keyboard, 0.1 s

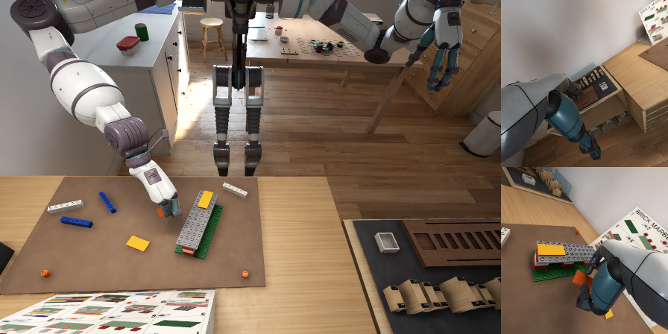R -211 661 405, 2 100 -5, 60 -5 -80, 13, tips 24 34 133, 26 81 135, 9 54 86. L 552 335 721, 0 100 0, -6 0 100, 119, tips 21 13 152, 30 -130 154, 6 -130 154. Base. Camera 748, 4 74 67, 100 -6 0

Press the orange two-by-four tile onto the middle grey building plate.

R> d14 r3 s3 q6 x3
